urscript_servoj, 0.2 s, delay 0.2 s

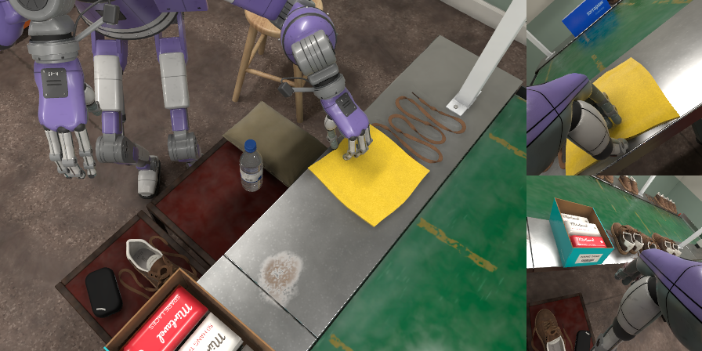R joints 144 14 -78 107 -106 101 -91, 485 57 602, 0 0 -100, 100 0 0, 96, tips 15 -12 123, 21 106 124, 4 106 125, -13 107 122. L joints 10 44 43 128 32 -85 37, 382 507 377, 8 6 -100, -75 -65 -9, 23, tips 15 -28 124, 21 -65 126, 4 -66 125, -12 -66 122. Torso joints 269. Camera 900 307 1204, -49 3 -87, 5 100 0
servoj([2.5159, 0.2469, -1.3690, 1.8669, -1.8482, 1.7706, -1.5830]) # right
rq_move(0) # right
set_thumb([0.015, -0.012, 0.123]) # right
set_index([0.021, 0.106, 0.124]) # right
set_middle([0.004, 0.106, 0.125]) # right
set_ring([-0.013, 0.107, 0.122]) # right
servoj([0.1673, 0.7655, 0.7555, 2.2277, 0.5581, -1.4846, 0.6519]) # left
rq_move(195) # left
set_thumb([0.015, -0.028, 0.124]) # left
set_index([0.021, -0.065, 0.126]) # left
set_middle([0.004, -0.066, 0.125]) # left
set_ring([-0.012, -0.066, 0.122]) # left
set_torso([0.269])

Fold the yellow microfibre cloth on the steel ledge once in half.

servoj([2.5156, 0.2447, -1.3700, 1.8634, -1.8490, 1.7700, -1.5843]) # right
servoj([0.1673, 0.7608, 0.7457, 2.2164, 0.5504, -1.4702, 0.6497]) # left
rq_move(236) # left
set_thumb([0.015, -0.035, 0.125]) # left
set_index([0.021, -0.054, 0.125]) # left
set_middle([0.004, -0.058, 0.125]) # left
set_ring([-0.012, -0.058, 0.122]) # left
